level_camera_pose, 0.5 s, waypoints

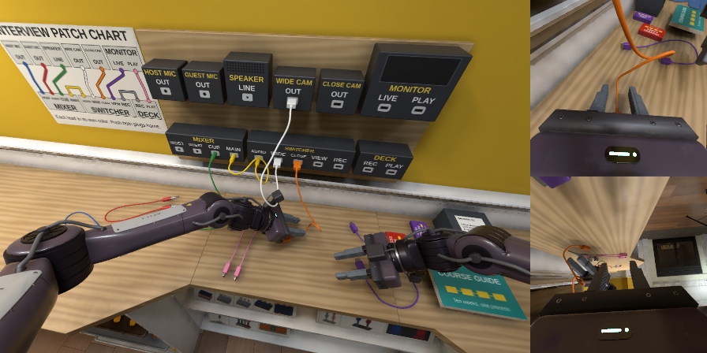R 186 553 252, -81 57 11, -13 0 -99, 40. L 101 598 395, 79 57 20, 25 0 -97, 36. Base. Head -2 44. Camera 655, 0 70 72, 100 0 0
R546638313419557511487500401040 L525650349579557520525500403036 B500500500 E500500

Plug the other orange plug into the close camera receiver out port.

L532652351579557521525501403035
